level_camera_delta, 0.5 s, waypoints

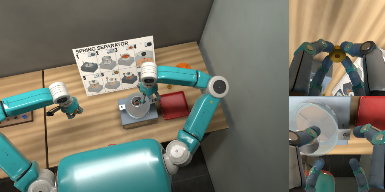R 13 1027 459, 0 100 0, 84 0 -54, 68, tips 0 -41 124, 41 0 123, 0 41 123, -40 0 123. L -343 1045 380, 0 100 0, -99 0 17, 20, tips 0 17 122, 16 0 122, 0 -17 122, -18 0 122. Base. Camera 1246, -1 92 40, 100 1 0

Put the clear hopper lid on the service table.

R460501486500500500501t500500500i501500500m500499500r499500500 L424499487500500500485t500484491i480502489m502522487r521502488 B500500500
